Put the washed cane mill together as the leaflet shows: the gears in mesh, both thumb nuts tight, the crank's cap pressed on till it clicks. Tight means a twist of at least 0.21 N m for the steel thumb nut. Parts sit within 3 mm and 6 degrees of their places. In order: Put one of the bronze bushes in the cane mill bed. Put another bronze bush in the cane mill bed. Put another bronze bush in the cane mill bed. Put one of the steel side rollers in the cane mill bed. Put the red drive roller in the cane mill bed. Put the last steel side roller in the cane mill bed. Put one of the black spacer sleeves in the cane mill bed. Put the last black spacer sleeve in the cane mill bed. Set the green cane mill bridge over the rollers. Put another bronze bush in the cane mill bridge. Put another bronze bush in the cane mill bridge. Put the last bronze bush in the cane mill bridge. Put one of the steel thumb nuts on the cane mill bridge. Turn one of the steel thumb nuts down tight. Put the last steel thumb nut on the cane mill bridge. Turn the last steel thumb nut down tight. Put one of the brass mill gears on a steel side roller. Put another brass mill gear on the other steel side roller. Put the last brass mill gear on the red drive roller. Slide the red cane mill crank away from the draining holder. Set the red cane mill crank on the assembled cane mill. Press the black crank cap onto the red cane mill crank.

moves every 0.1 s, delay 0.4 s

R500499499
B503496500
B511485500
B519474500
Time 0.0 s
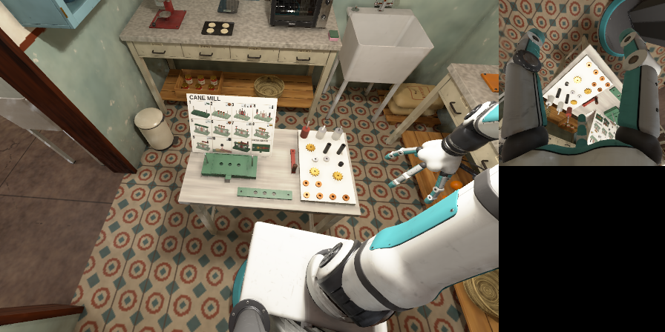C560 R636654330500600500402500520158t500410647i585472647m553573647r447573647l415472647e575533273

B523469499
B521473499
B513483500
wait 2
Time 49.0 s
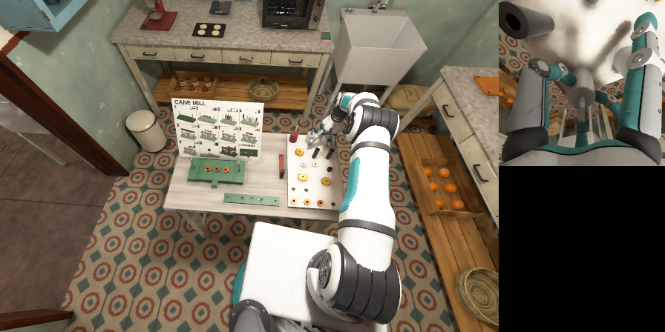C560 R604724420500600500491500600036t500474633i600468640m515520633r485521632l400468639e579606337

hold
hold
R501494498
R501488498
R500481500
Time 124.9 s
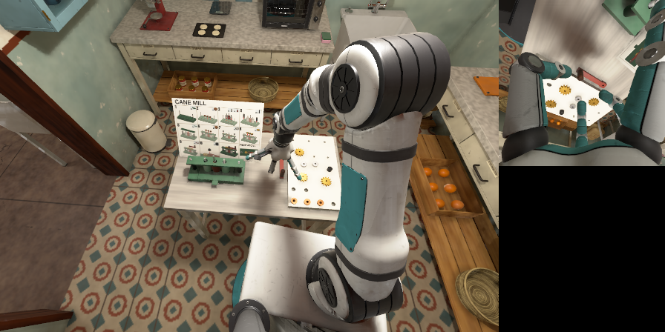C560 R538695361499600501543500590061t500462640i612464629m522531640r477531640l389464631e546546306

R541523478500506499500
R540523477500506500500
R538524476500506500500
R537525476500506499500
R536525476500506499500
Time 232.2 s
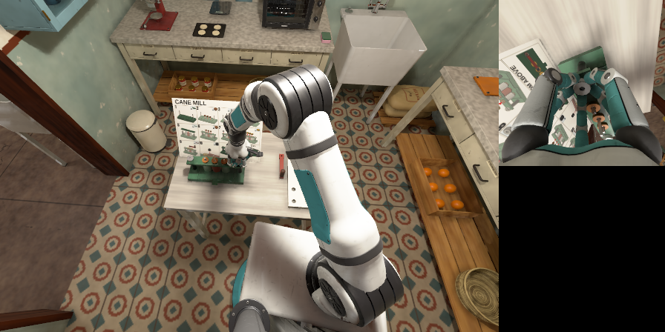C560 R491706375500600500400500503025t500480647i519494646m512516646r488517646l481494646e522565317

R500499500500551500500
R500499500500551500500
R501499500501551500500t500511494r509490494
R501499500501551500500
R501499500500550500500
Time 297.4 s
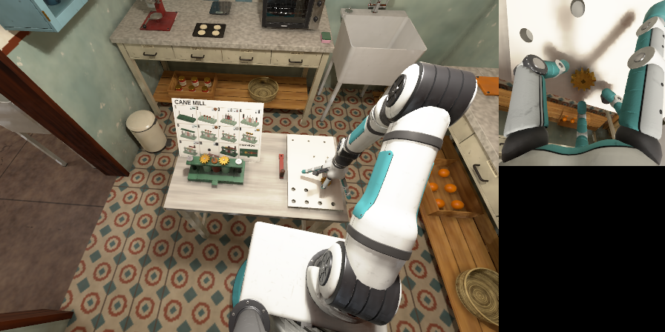C560 R594725360500600500558500582072t500457646i609465633m526536646r474536646l388463630e580569323

Rt500505500m498497500r503496500
Rt500504500m498497500
Rt500505500r502496500
Rt500505500m498497500r502496500
Rr502497500
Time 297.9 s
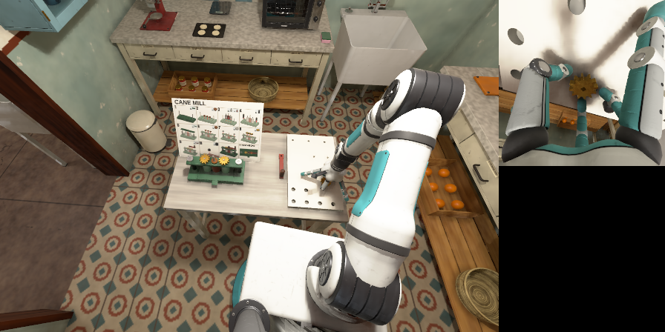C560 R594730360500600500558500582059t500464646i609465633m523531646r478531646l388463630e581572325

Rt500504500m498497500r503497500
Rt500504500m500501500r500501500
Rt500504500
Rt500502499m498498499r502498499
Rt500506497i501499499m495493498r505493498l502501502
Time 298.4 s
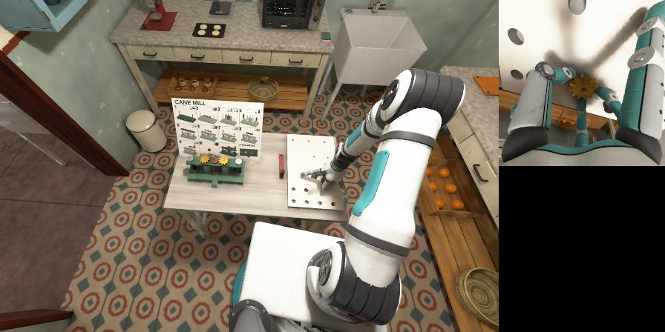C560 R594729360500600500558500582048t500473647i609465633m521528646r480527647l388463630e581572325

Rt500510495i498500502m492489496r508489496l506502505
Rt500511495i495501504r508490496l506502505
Rt500511495i494502505r508491496l506502505
Ri494502505l506502505
Rm492493497r508491496l506502505
Ri497501502l506502504
Rl506502504
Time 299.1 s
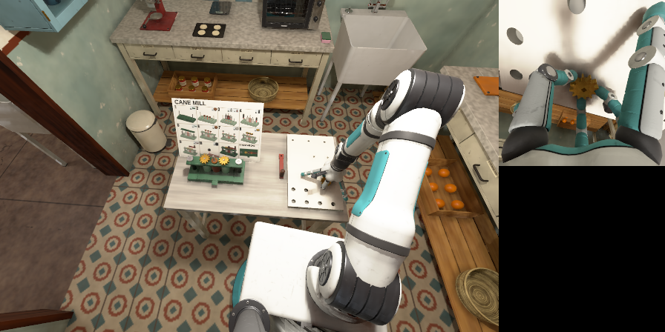C560 R594730360500600500558500582043t500475646i606465635m520525646r481524646l393465634e581572325

hold
Ri497501502m492493496r509491495l505502503
hold
Ri496502502m491493496
Rm491494496l503501501
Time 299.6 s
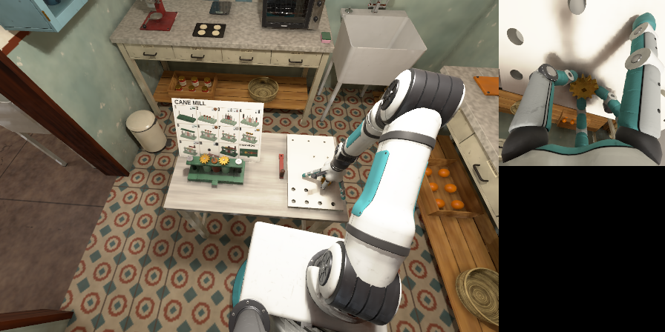C560 R594730360500600500558500582043t500475645i600467639m519525646r481525646l402468641e581572325

Ri498501501l503501501
Ri496501502l503501501
Ri495501503r509492496l503501502
hold
hold
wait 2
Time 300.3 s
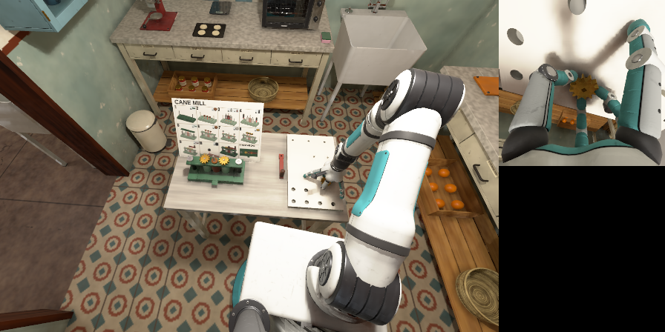C560 R594730360500600500558500582043t500475645i593470643m519525646r481524646l409471644e581572325

R499492499
R497483499500499501500
R488474501500498500500
R477469503500497500500m490494496r510491495l499500499
R466469505500496500500
R459473505500495500500
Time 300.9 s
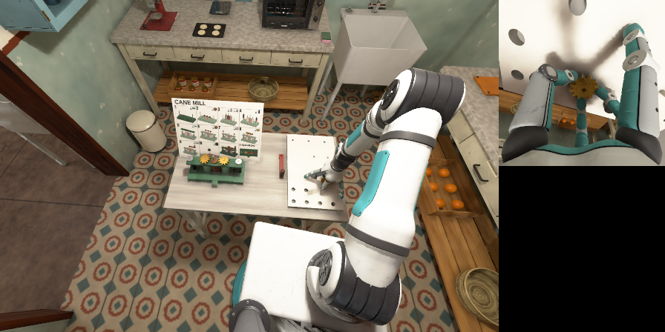C560 R593728360500600500558500582043t500475645i591470645m519525646r481525646l410471646e580569323

R455477506500494500500i501500499r511492495l501500500
R454480506500494501500
R453483506500494501500
R453484506500494501500t500509496i498501501
R452485506500494501500
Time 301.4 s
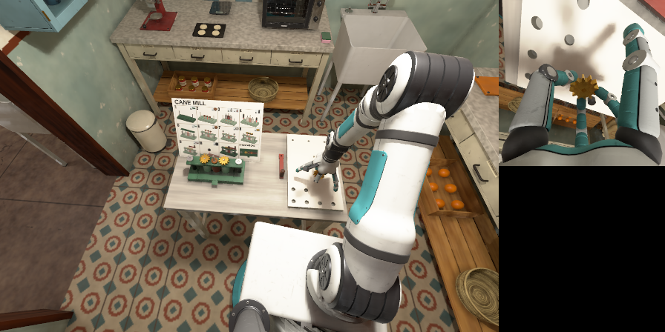C560 R577712363501600500551499586043t500475645i591470645m519526646r481525646l410471645e566557318

R452486506500494500500
R452487507500494500500
R452488506500494501500
R451489506500494501500
R451489506500494501500
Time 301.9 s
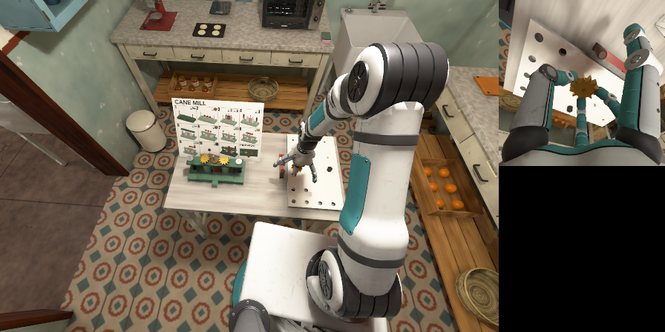C560 R547703367501600500540500592043t500475645i590471645m519526646r481525646l411471645e550553314

R452490506500494501500m490494496r512492495
R452491506500494501500
R451491506500494501500
R451491506500494501500
R451492506500494500500
